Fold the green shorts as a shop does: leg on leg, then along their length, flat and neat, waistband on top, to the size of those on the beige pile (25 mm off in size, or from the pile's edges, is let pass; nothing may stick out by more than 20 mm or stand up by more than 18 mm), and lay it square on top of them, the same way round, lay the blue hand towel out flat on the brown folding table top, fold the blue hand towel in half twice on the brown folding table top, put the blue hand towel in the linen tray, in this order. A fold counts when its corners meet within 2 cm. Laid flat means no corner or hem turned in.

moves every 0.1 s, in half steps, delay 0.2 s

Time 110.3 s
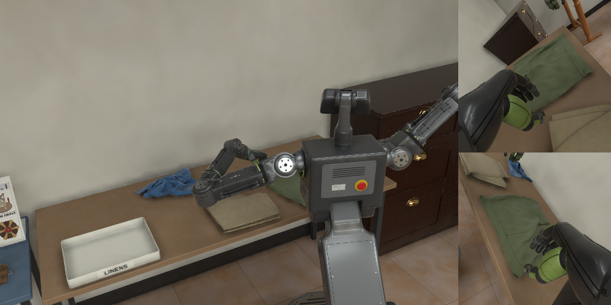C527 R653748688481598510414479546031t515524624i521570625m504570625r487570622l473572609e709651635 L523748684518598512417521448031t515476624i521431625m504430625r488430621l473428610e464721600

B484561431
B485558435
B486553442
B487548448
B489541454
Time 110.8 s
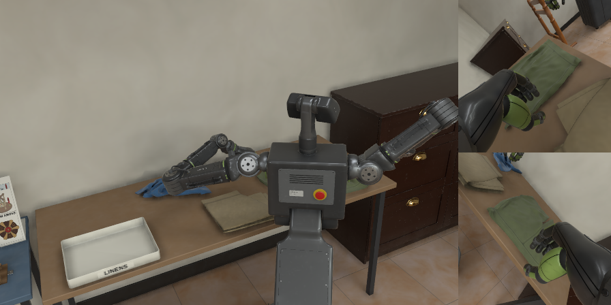C527 R638748662485598515429479567031t515524624i521570625m504570625r487570622l473572609e678651596 L512748691520598507407521471031t515476624i521431625m504430625r488430621l473428610e433721626

B491534462
B492526471
B494518480
B497508490
hold
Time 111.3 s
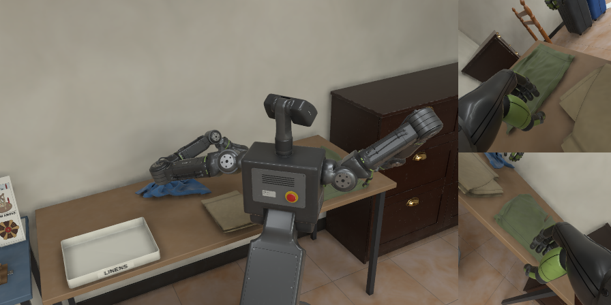C527 R627748649487598517439479577031t515524624i521570625m504570625r487570622l473572609e655651576 L506748697521598503403521485031t515476624i521431625m504430625r488430621l473428610e418721646

hold
hold
hold
hold
hold
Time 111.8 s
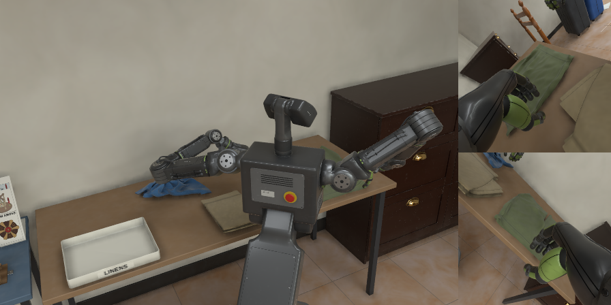C527 R627749648487598517440479577031t515524624i521570625m504570625r487570622l473572609e652651574 L507748697521598503403521486031t515476624i521431625m504430625r488430621l473428610e417721648

hold
hold
hold
Le504516501
Le510532500
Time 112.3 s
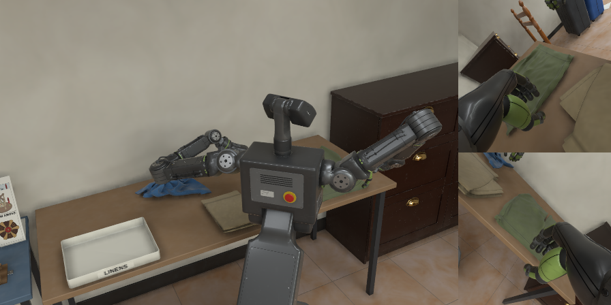C527 R627748648487598517440479577031t515524624i521570625m504570625r487570622l473572609e652651574 L506748697521598503403521486031t515476624i521431625m504430625r488430621l473428610e417721648

Le513538500
Le514538501
Le516540503
Re503508490
Re509520479
